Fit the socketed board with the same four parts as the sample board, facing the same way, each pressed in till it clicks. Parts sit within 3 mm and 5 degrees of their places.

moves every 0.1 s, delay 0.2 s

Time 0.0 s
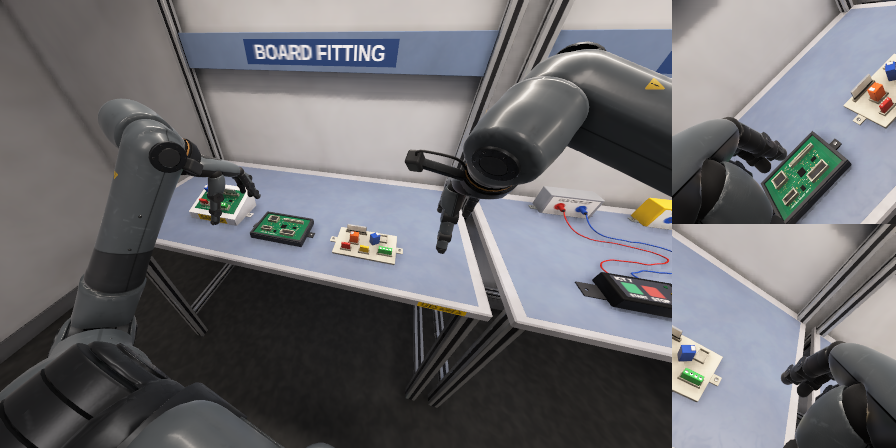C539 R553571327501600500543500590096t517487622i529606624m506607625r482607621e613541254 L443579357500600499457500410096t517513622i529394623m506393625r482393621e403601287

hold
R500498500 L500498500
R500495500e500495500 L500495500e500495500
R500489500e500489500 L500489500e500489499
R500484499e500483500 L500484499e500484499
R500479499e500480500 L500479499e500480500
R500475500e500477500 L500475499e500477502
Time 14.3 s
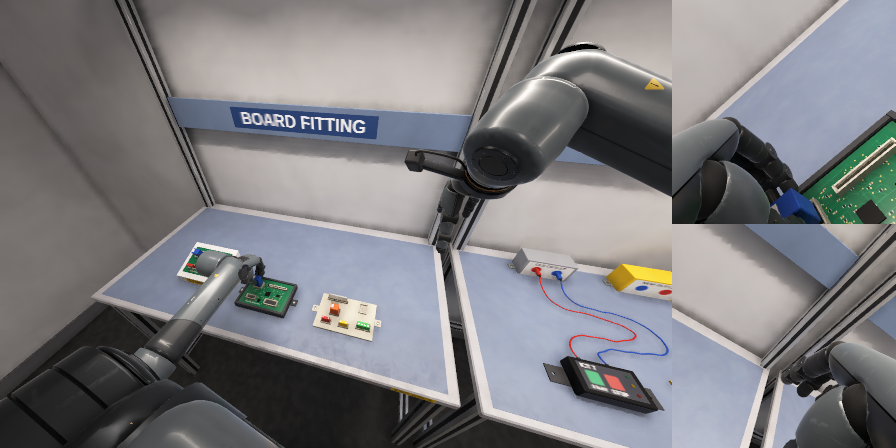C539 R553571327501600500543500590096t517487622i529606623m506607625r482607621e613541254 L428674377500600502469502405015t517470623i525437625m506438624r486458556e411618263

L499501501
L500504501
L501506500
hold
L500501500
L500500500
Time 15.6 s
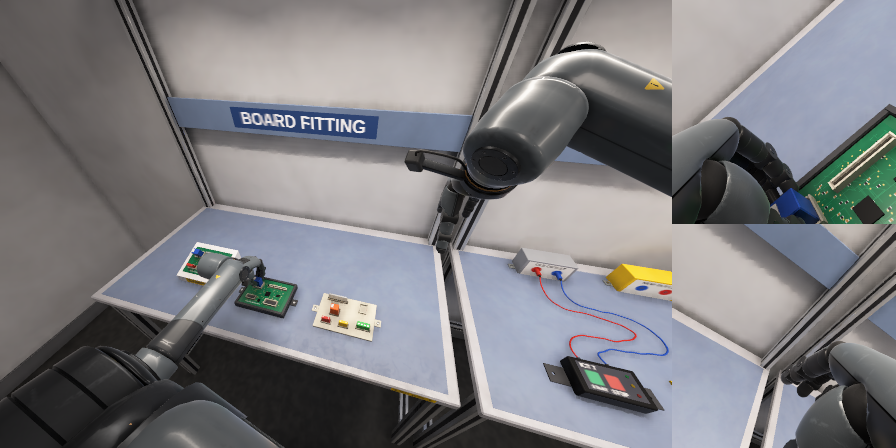C539 R553571327501600500543500590096t517487622i529606623m506607625r482607621e613541254 L428677377500600502469502405015t517470623i525437624m506438624r486458556e412619264

L500502499
L500500499t502478493i499512496
L500497500
hold
hold
L500498499
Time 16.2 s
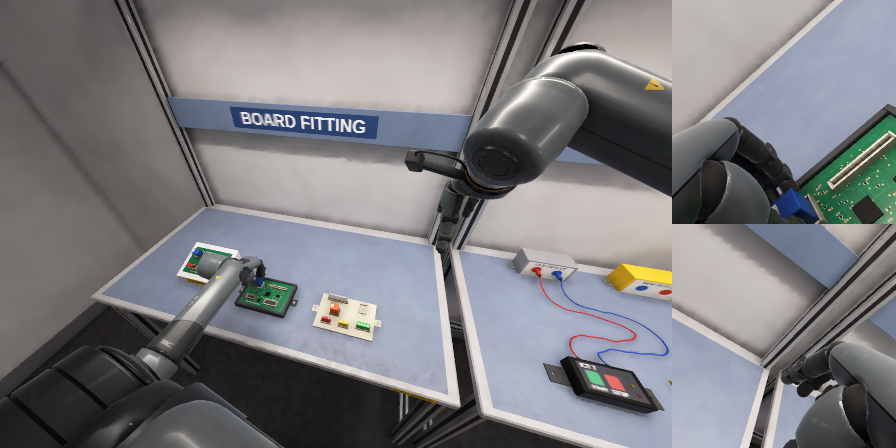C539 R553571327501600500543500590096t517487622i529606623m506607625r482607621e613541254 L428676377500600502469502405015t517470623i525438624m506439624r486458556e412618264

hold
Li499510496
hold
L500501500t501489497i500505499m500506498
L500502500t500501500i500500501m500501500
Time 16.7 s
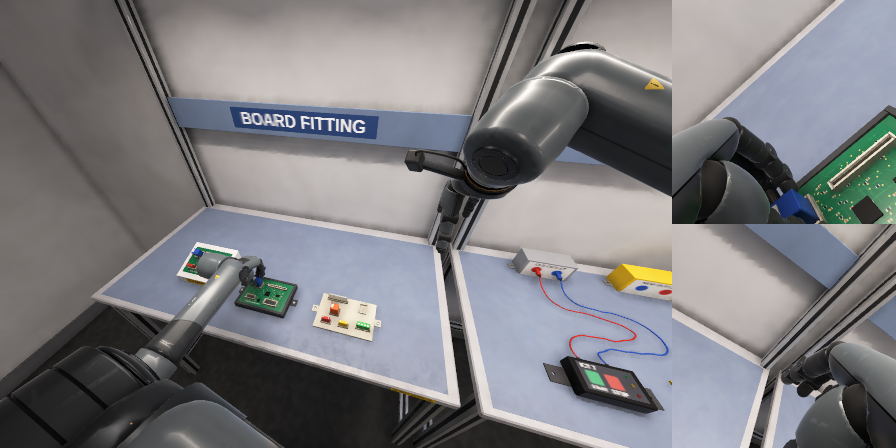C539 R553571327501600500543500590096t517487622i529606623m506607625r482607621e613541254 L428676377500600502469502405015t517470623i525438624m506439624r486458556e412618263

L500502500i500499500m500499500
L501502500t500501500i500499500m500498500
Lt500501500i500498500m500498500
L500500500t500502500i500497500m500497500
Lt500506500i501494500m500493500r500501504
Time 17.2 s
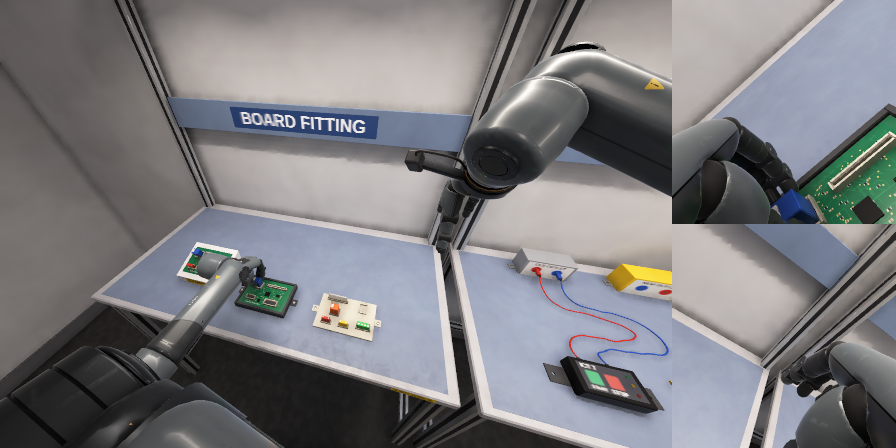C539 R553571327501600500543500590096t517487622i529606623m506607625r482607621e613541254 L428677377500600502469502405020t517472624i525436625m506437625r486458556e412619264

L500497500t500505500r500502506
L500492499t500503500r500502508
L500482499
L508477498t500493500i499505500m500505500r500500505
L523476495
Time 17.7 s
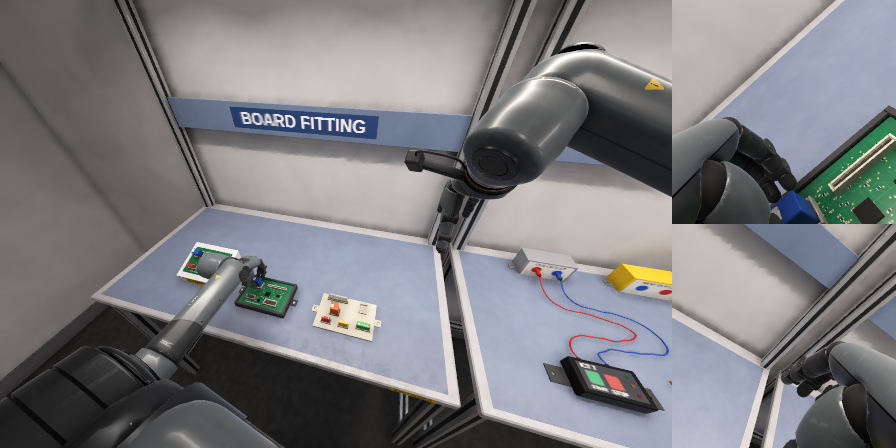C539 R553571327501600500543500590096t517487622i529606623m506607625r482607621e613541254 L428675377500600502469502405031t517478624i526430625m506430625r487460563e411618263

L538482492500499501500i499506500m500506500
L550491490499498501500t500495500i500505500m500505500
L555498490t501493498i500504499m500504498r500500499
L555500490499499499500t500499500i500502500m500502500r500501500
L555500490499499499500t500496499i500503499m500503499r500500499
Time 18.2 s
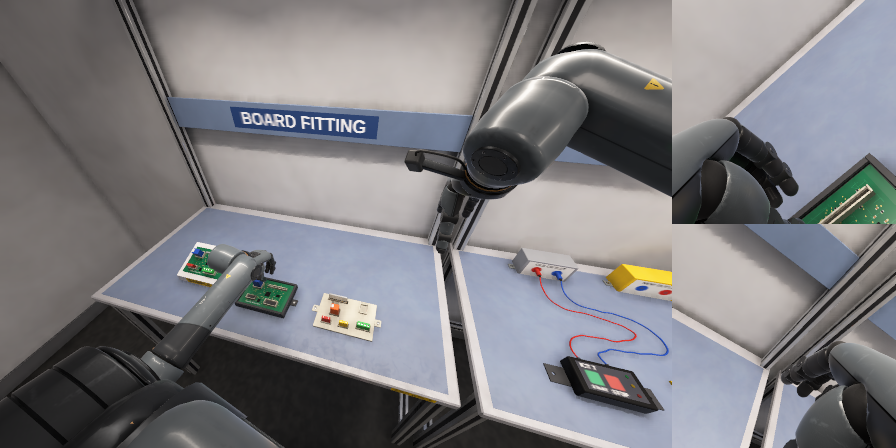C539 R553571327501600500543500590096t517487622i529606623m506607625r482607621e613541254 L446666373500600502471501404016t517470624i525437625m506437625r487460567e417622262

L555501489499499500500t501490497i499506498m500506498r500500497
L555500489499499500500t500499500i500501500m500501500r500499500
L555500489t499504501i500498501m500498501r500500501
L554500490500499500500t499507502
L553500491500498500500
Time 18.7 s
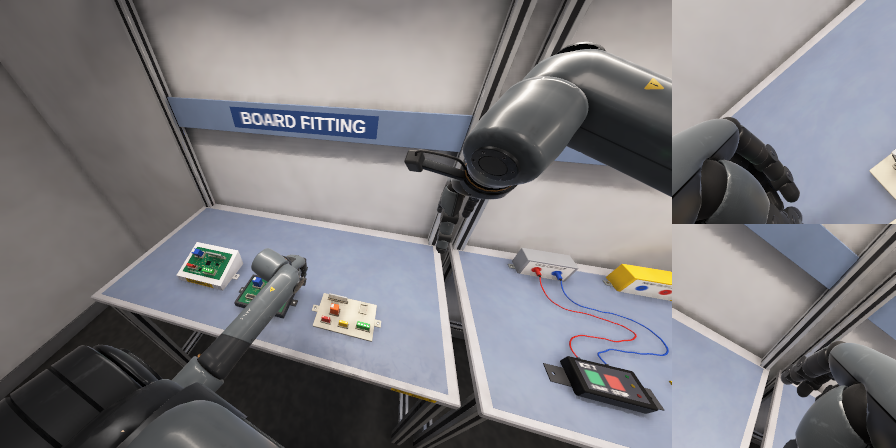C539 R553571327501600500543500590096t517487622i529606623m506607625r482607621e613541254 L475666368500600500473500404005t518463622i525441624m506441623r487460565e431628263

L549502491i500499500
L543505491
L530511493499500500500
L516516497e506501502
L505515499e496499502
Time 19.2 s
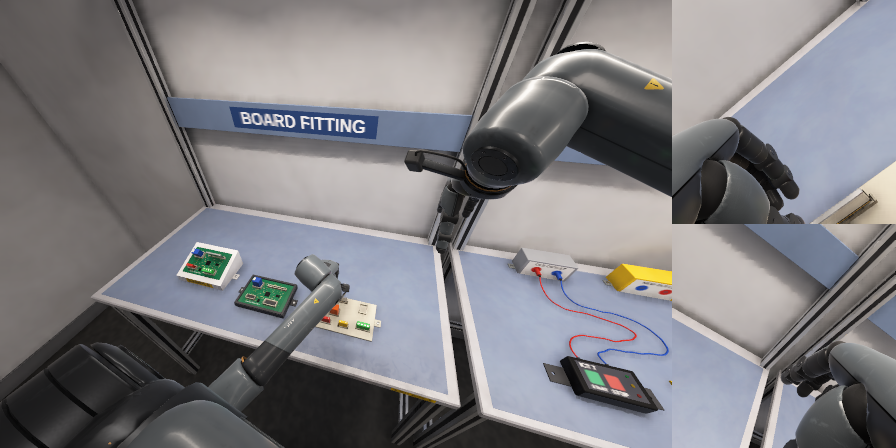C539 R553571327501600500543500590096t517487622i529606623m506607625r482607621e613541254 L501667363500600500474500403013t517468623i525439625m506439624r487460566e444631265

hold
L499502500
hold
hold
L500505499
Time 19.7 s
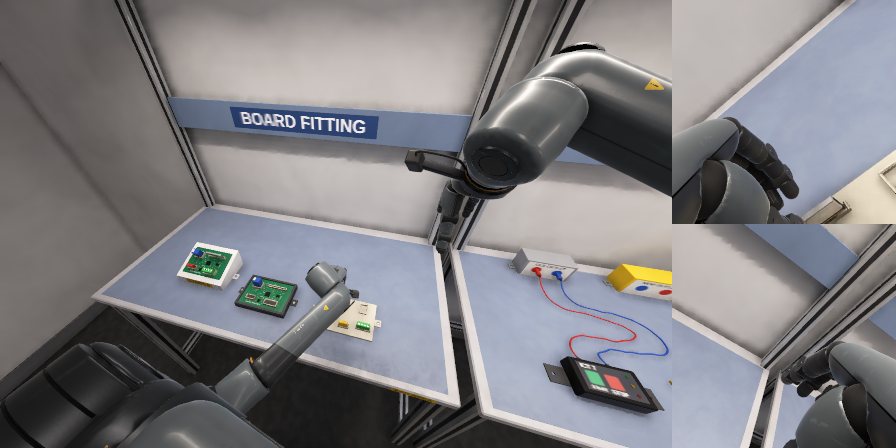C539 R553571327501600500543500590096t517487622i529606623m506607625r482607621e614541254 L503672363500600499474499403013t517468623i525438625m506439624r487460566e444631266

L499511499501500499500
L499515499
L500516500
L500514500
L500510500t500498500i500502500m500502500
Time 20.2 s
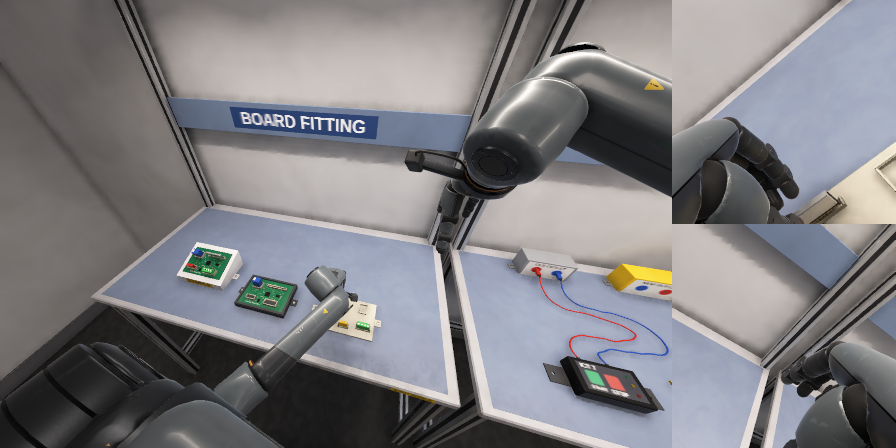C539 R553571327501600500543500590096t517487622i529606623m506607625r482607621e613541254 L503677363501600500474500403013t517468623i525438625m506439624r487460566e444631265

L500506499t500495500i500505500m500505500
L501503499
L500501500t500496500i500505500m500505500
L500501500t500496500i500505500m500505500
L500500500t500501500i500505500m500499500
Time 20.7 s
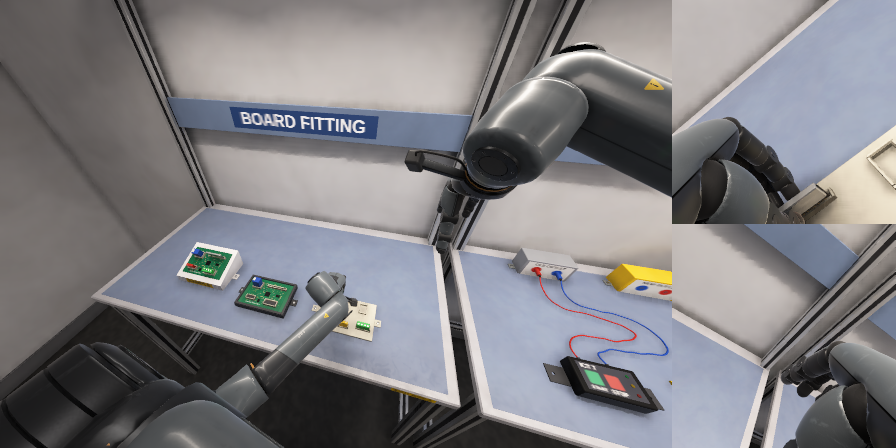C539 R553571327501600500543500590096t517487622i529606623m506607625r482607621e613541254 L503681363501600500474500403005t517464624i524443625m506443625r487460566e444631265

L500499500t501492497i500503498m500503498
L500496500t503477491i499509496m500509495r500500498
L500491500t505465483i499515492m500516491r500500497
L500485500t505465481i499518491m500517490
L499483500i498519491m500518490r500500497
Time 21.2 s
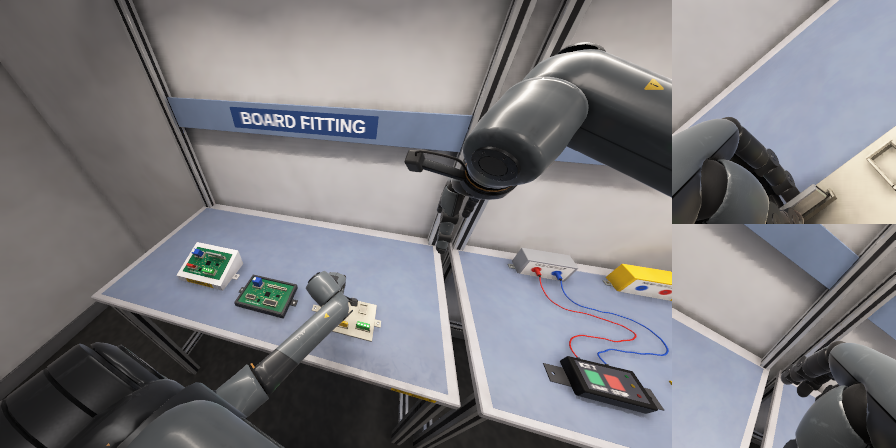C539 R553571327501600500543500590096t517487622i529606623m506607625r482607621e613541254 L503680363501600500474500403001t517462623i524445625m506445624r487460565e444631265

L500484500t506467482r500500497
L500487499
L500493500r500500497
L500498500
hold
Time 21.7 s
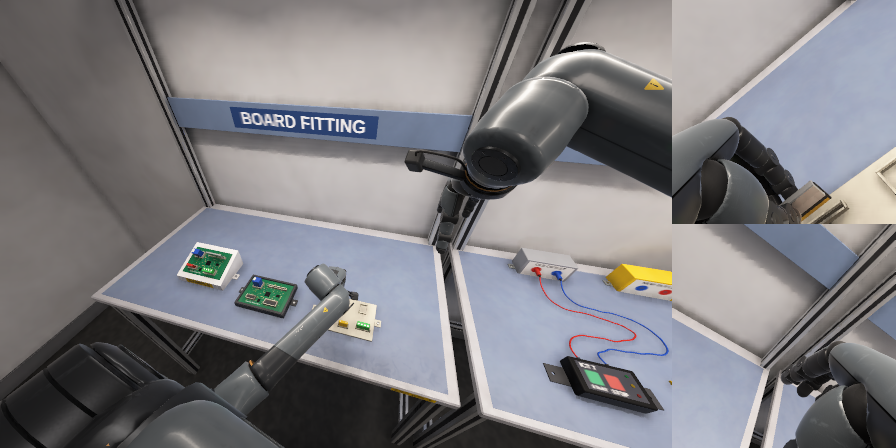C539 R553571327501600500543500590096t517487622i529606623m506607625r482607621e613541254 L503672363501600500474500403000t517461622i524444625m506445624r487460561e444631265

Lr500499498
L500498500
L499489500
L496480501i498520491r500499499
L481478504500501500500
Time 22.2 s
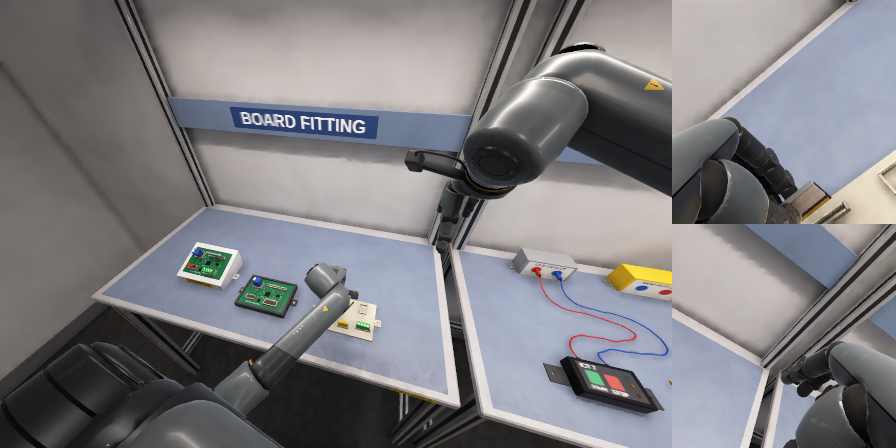C539 R553571327501600500543500590096t517487622i529606623m506607625r482607621e613541254 L503670363501600500474500403000t517461622i524444625m506445624r487459558e444631265

L465483507
L452491508501501500500
L446497508
L444500509501501500500e466490493
L445500510502502499500
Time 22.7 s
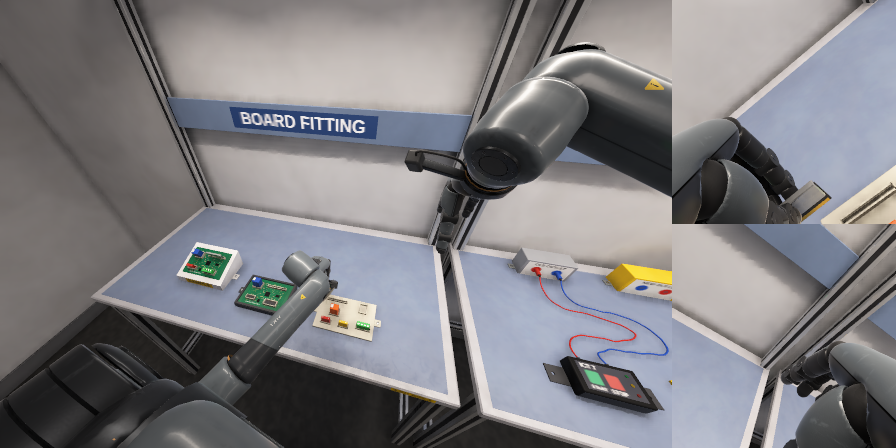C539 R553571327500600500543500590096t517487622i529606623m506607625r482607621e613541254 L484663366501600501473501404000t517461622i524444625m506445624r487458557e433629264

L446500511
L448501510501501500500
L451504509501501500500
L456508508501501500500
L469515505
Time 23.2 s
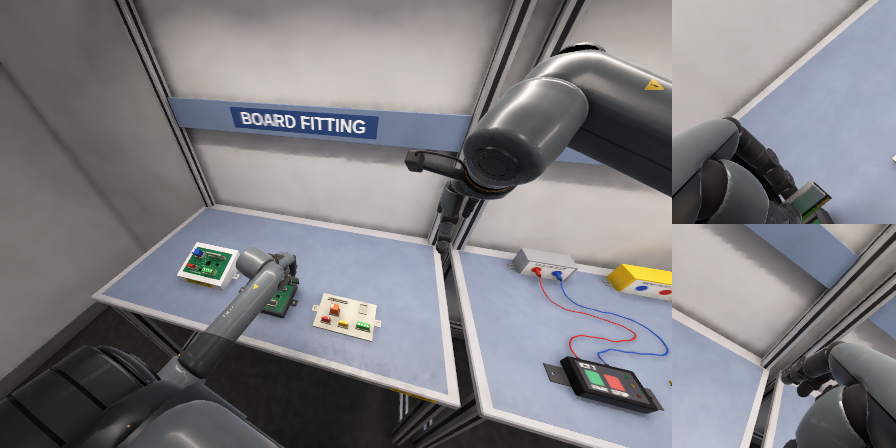C539 R553571327500600500543500590096t517487622i529606623m506607625r482607621e613541254 L456664371502600504470504405000t517461622i524444625m506445624r487458557e418623261

L483520503501500500500
L494520501
L499516500
L501509500
hold
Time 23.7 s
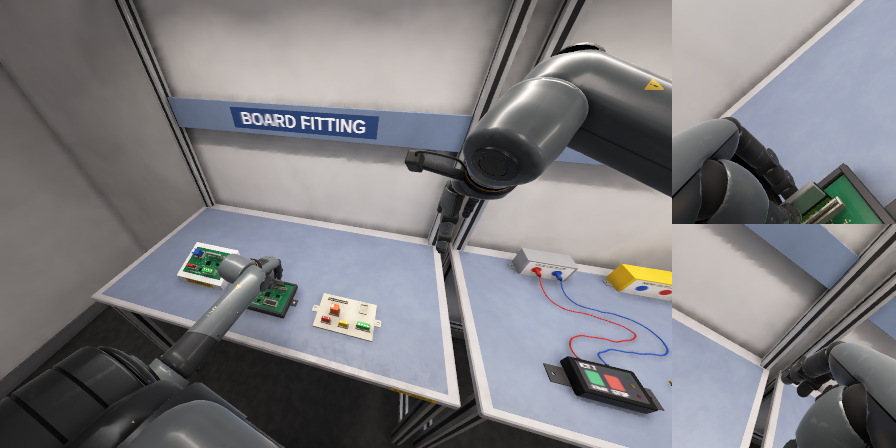C539 R553571327501600500543500590096t517487622i529606623m506607625r482607621e613541254 L447673373502600505470505405000t517461622i524444625m506445624r487458557e416622260

hold
hold
L499502500
L499504501501499499500t505468483i498520490r500499499
L500506501
L500506500
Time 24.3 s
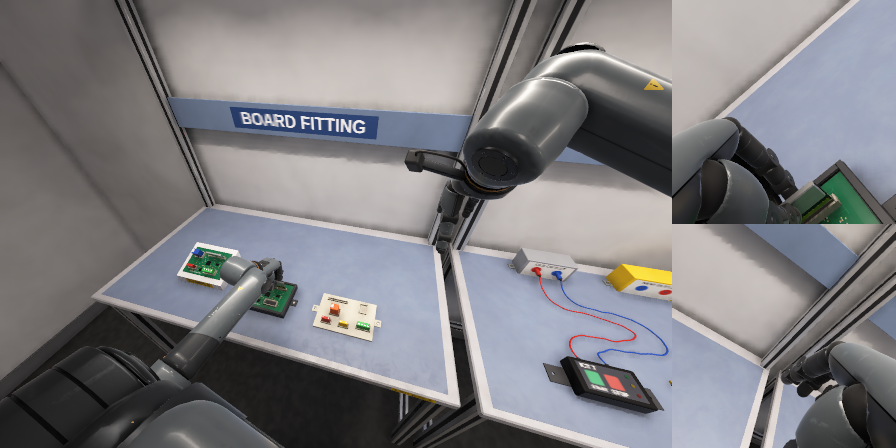C539 R553571327501600500543500590096t517487622i529606623m506607625r482607621e613541254 L447674373502600505470505405000t517461622i524444625m506445624r487458557e416622260

L500504500
hold
hold
hold
L500502500
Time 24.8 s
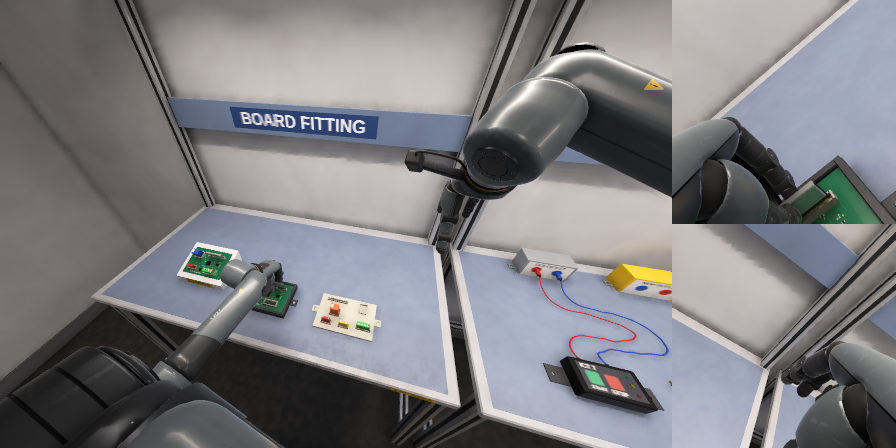C539 R553571327501600500543500590096t517487622i529606623m506607625r482607621e613541254 L447677373503600506471506405000t516461623i524445625m506445624r486457556e417622260

L500504499501500501500
L500504499
L500504499500500500500
hold
L500502499
L500499500
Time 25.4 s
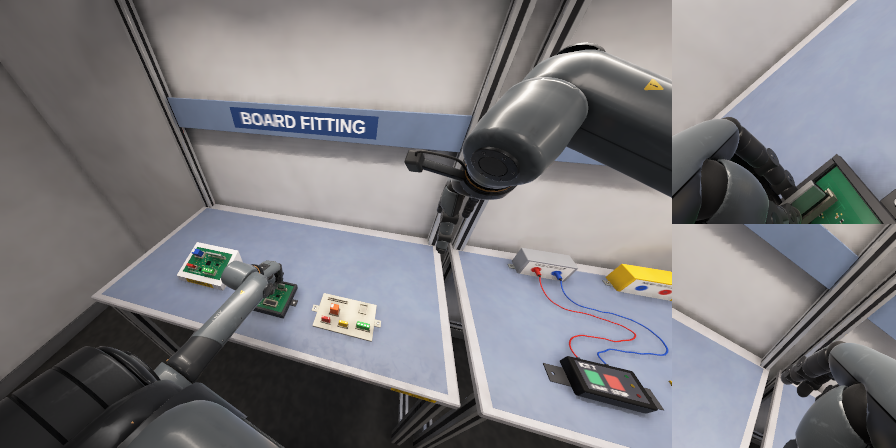C539 R553571327501600500543500590096t517487622i529606623m506607625r482607621e613541254 L447677374502600507471507405000t516461622i524445625m506445624r486457556e417623260

L500497500
L500496499
L500497499
hold
hold
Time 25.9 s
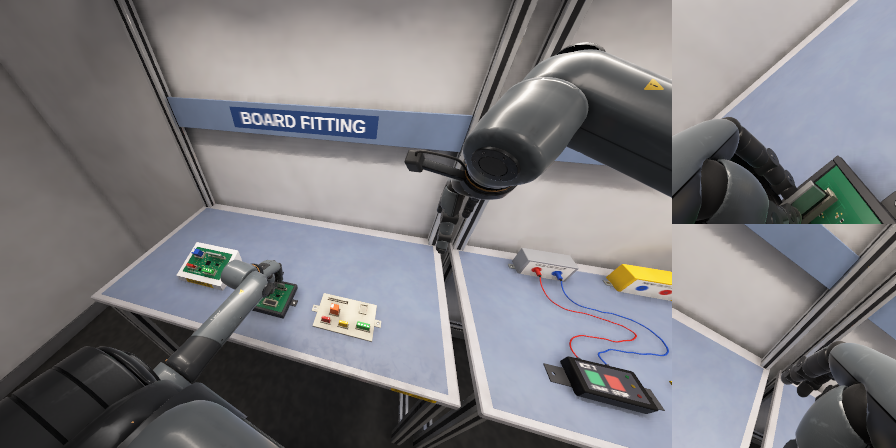C539 R553571327501600500543500590096t517487622i529606623m506607625r482607621e613541254 L447676373502600506471507405000t516461623i524445625m506445624r486457556e417622259

L500501500t504475489i499516493m500514492
L500502500t501491497i500505498m500505498
L500502500t500501500i500499500m500499500
L500501499t500501500i500499500
Lt500501500i500498500m500498500
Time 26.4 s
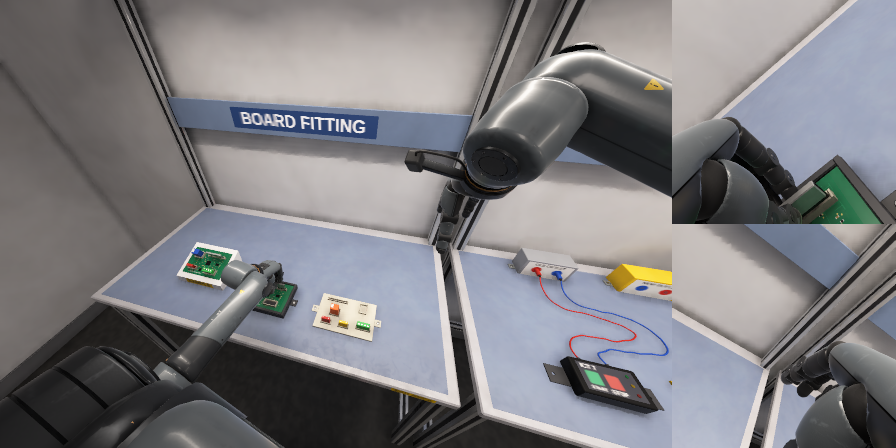C539 R553571327501600500543500590096t517487622i529606623m506607625r482607621e613541254 L447677373502600506471507405002t516462623i524443625m506444625r486457556e417623259

Lt500502500i500498500m500498500
L500498500t500506500i500495500m500495500r500501502
L500496500t500506500m500494499r500501505
L500487500m500496500r500501505
L502479499i500498500m500498500r500501505
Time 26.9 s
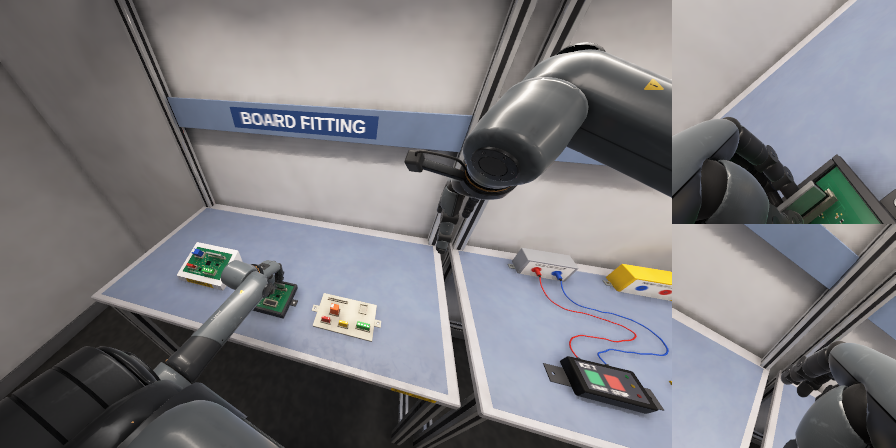C539 R553571327501600500543500590096t517487622i529606623m506607625r482607621e613541254 L447676373502600506471507405013t516467623i525438625m506439624r487458558e417622259

L513475494t500505501i500496500m500496501r500501505
L525477488m500496500r500501504
L538485483499500500500i500497500r500501503
L546495479498499501500
L549499478498499501500r500500501
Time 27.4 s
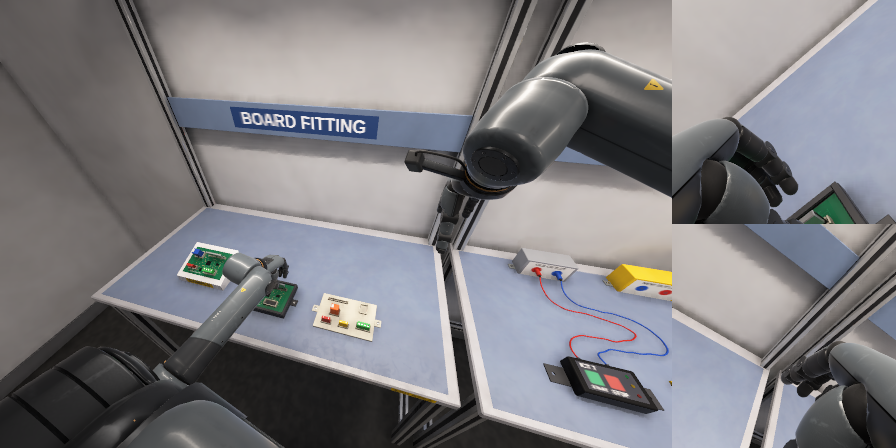C539 R553571327501600500543500590096t517487622i529606623m506607625r482607621e614541254 L457666369503600506471506405023t516473624i525434625m506433625r487459565e419623257

L550499478
L550500478499499500500
L549501478498499500500
L549500477
L549500477498500500500e523507498
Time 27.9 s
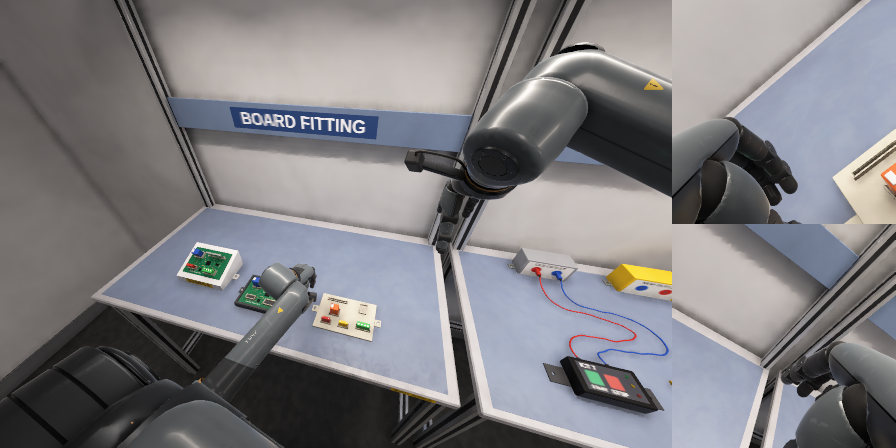C539 R553571327501600500543500590096t517487622i529606623m506607625r482607621e613541254 L483666357501600503473503404024t516474624i525433625m506433625r487460566e432629253

L550500478498499501500e514504507
L549501478498499501500e512503511
L549500478e511502514
L547501478498500500500e514502513
L541504481e511501515
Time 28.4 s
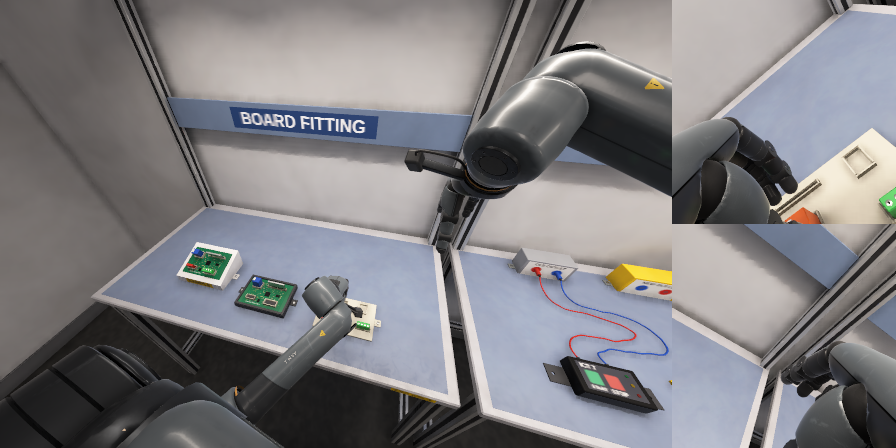C539 R553571327501600500543500590096t517487622i529606623m506607625r482607621e613541254 L509666345500600501474501403024t516474624i525433625m506433625r487460566e441631256

L533508484e508501512
L519514490e505500506
L508516496
L502511499
hold
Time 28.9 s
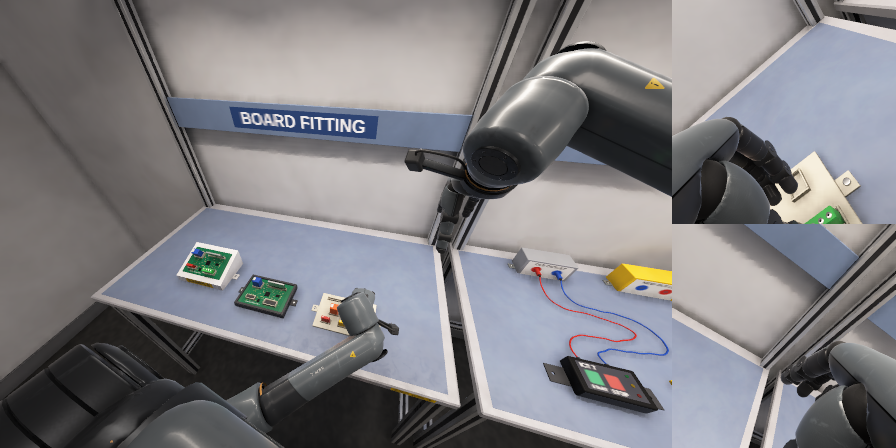C539 R553571327501600500543500590096t517487622i529606623m506607625r482607621e613541254 L524671338500600499474499403024t516474624i525433625m506433625r487460566e445632261

L499501500
hold
L500501500
L500506501500499500500
L500513501
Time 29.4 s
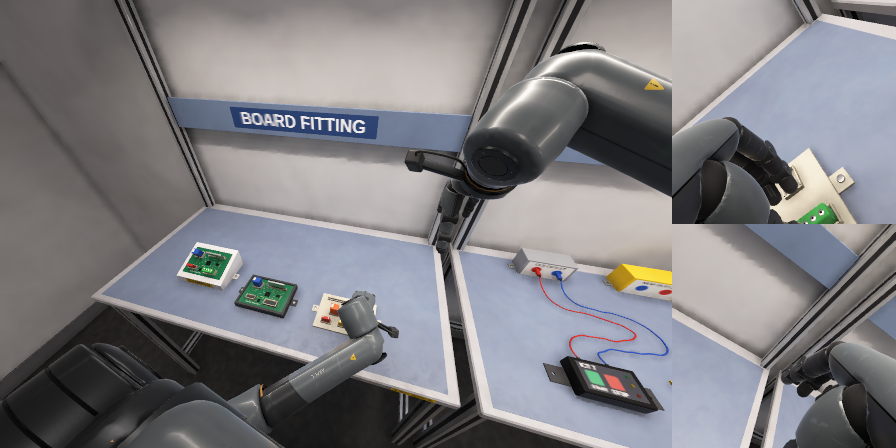C539 R553571327501600500543500590096t517487622i529606623m506607625r482607621e613541254 L524672338500600499474499403024t516474624i525433625m506433625r487460566e445632261

L499518501
L499520500
L499517500
L500512500t501496500i500504500m500503500
L500507500t501493500i499506500m500505500
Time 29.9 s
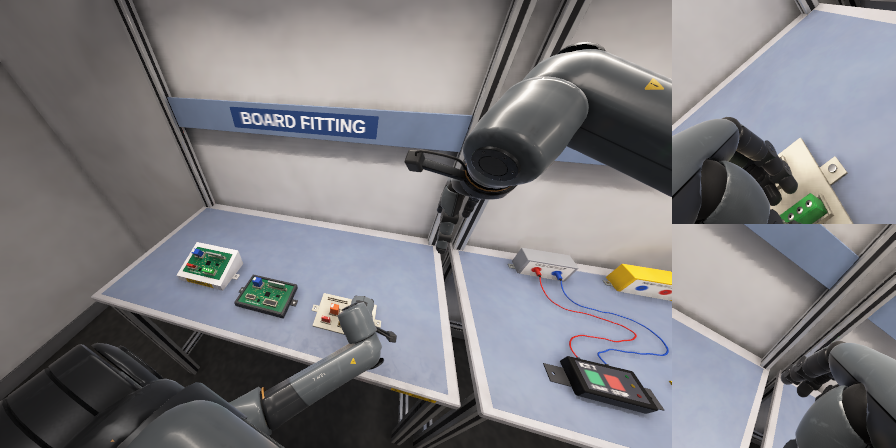C539 R553571327501600500543500590096t517487622i529606623m506607625r482607621e613541254 L524681338500600499475499403024t516474624i525433625m506433625r487460566e445632260

L500503500i499506500m500505500
L500502500t500494500i499507500m500505500
Lt500495500m500505500
Lt500499499i500501499m500505500
L500499499t501487496i499508497m500505498r500500499
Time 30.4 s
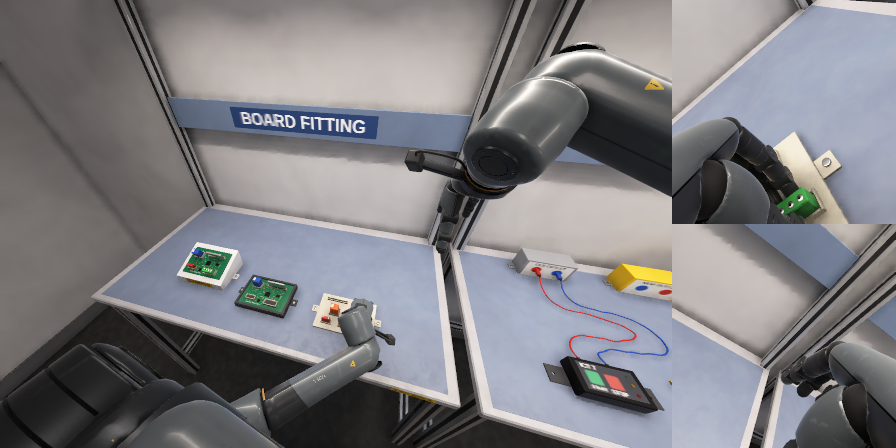C539 R553571327501600500543500590096t517487622i529606623m506607625r482607621e613541254 L524683339501600499475499403011t517467624i525440626m506439625r487460566e445632260

L500496499t502476491i499513495m500509495r500500497
L501491500t503475490
L500486500t503476491i499513495m500509495r500500497
L500483500t503478492r500500497
L500484500t503479492
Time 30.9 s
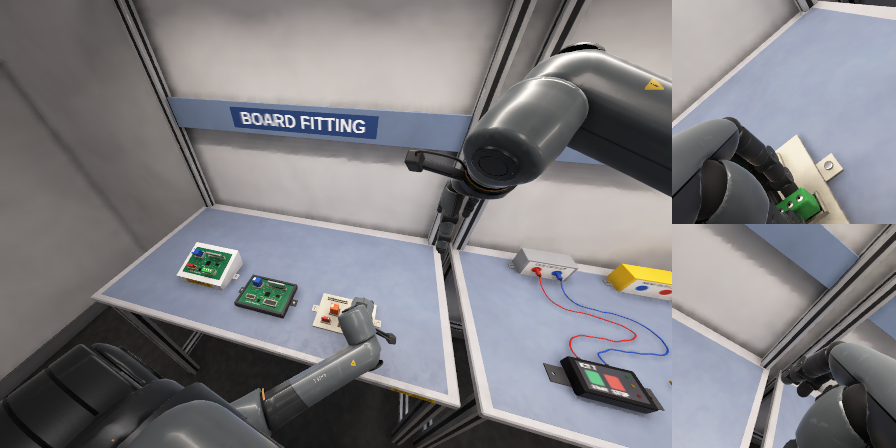C539 R553571327501600500543500590096t517487622i529606623m506607625r482607621e613541254 L524680338500600499475499403008t516465623i525441625m506440624r487459563e445632260

L500487500i499513496m500509496r500500497
L500493500t503479492i499512496
Lt503480493r500499497
hold
Lt503481493m500508496r500499498
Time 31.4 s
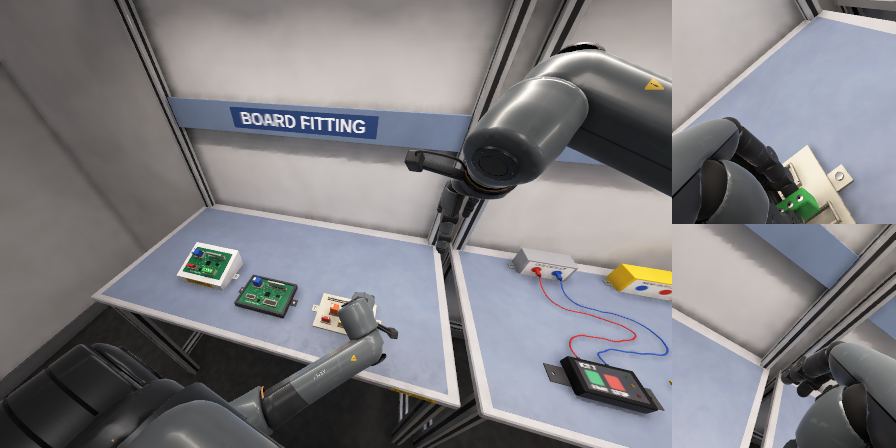C539 R553571327501600500543500590096t517487622i529606623m506607625r482607621e613541254 L524674338500600499475499403009t516465624i525441625m506440624r487459559e445632260

L500498500r500499498
L500489500t503482494i499511496m500508497
L497480500500502500500r500499499e495499505
L485478503500511501500
L473481507500521501500
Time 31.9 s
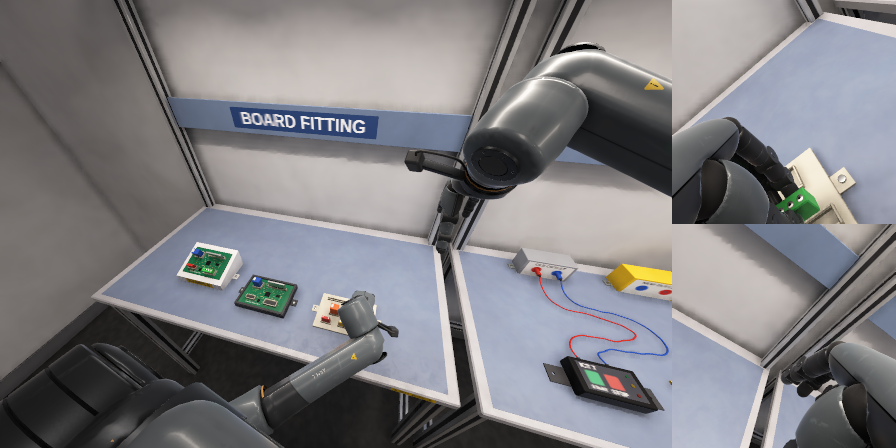C539 R553571327501600500543500590096t517487622i529606623m506607625r482607621e613541254 L523670338500600499474499403009t517466624i525441625m506440625r486458556e444632261

L468489508500529500500
L468496508499534500500t503483494
L469499507499537500500m500507496
L470499508499537500500
L470499508499537500500
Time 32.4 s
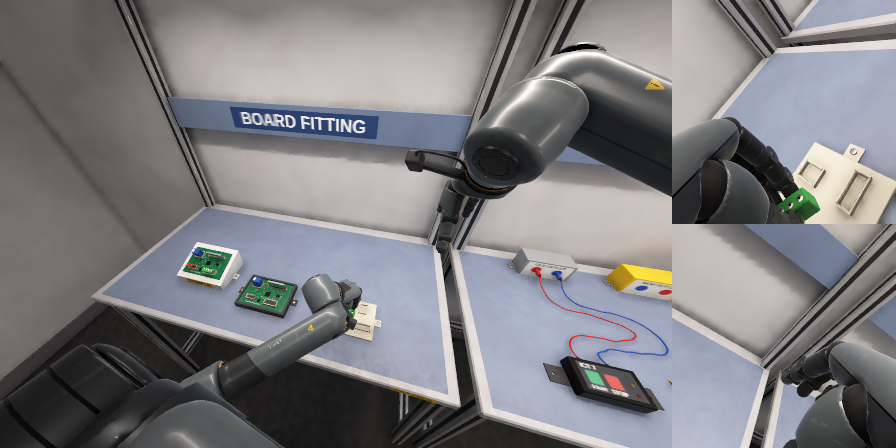C539 R553571327501600500543500590096t517487622i529606623m506607625r482607621e614541254 L509665342499600499428499430009t517466624i525441625m506440624r486457556e421623270

L470499508499536500500
L470500508499536500500t503481493m500508497
L470500509499536500500
L470499509499536500500
L470499508499536500500e501483522
